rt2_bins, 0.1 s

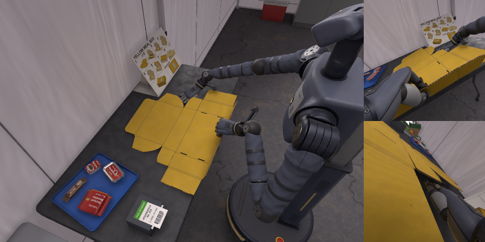R 646 -231 733, 11 16 -98, 55 81 19, 30, tips 55 104 74, 27 144 97, 4 154 101, -18 145 98, -40 122 85. L 374 4 874, 13 -36 -93, -98 9 -17, 0, tips 15 -38 124, 21 -50 126, 4 -51 125, -12 -49 121, -27 -49 109. Base. Camera 260 770 1759, 28 -62 -73, -92 -38 -3

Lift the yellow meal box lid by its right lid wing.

0 128 135 128 128 128 128 176 128 128 128 128 128 128 128 128 128 128 128 128 128 128 128 128 128 128 128 128 128 255 128 128 128 128 128 128 128 128 128 128 128 128 128 128 128 128 128 128
